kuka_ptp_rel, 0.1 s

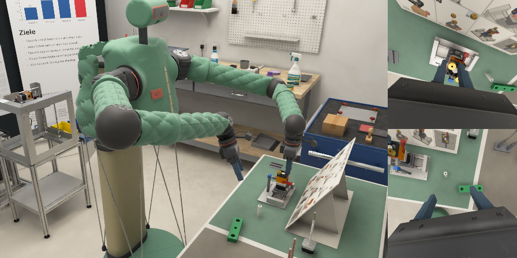R joints 103 48 -115 135 -122 71 71, 617 -140 201, 42 4 -91, 38 -92 14, 81. L joints 73 37 -81 106 -104 92 75, 744 94 136, 0 0 -100, 14 -99 0, 27. Torso joints 774. Base. Camera 1040 -1224 900, -46 79 -41, 86 51 1

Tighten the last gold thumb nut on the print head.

L: PTP_REL {A1 -0.77, A2 -0.10, A3 1.01, A4 0.04, A5 -0.50, A6 0.71, A7 11.77}
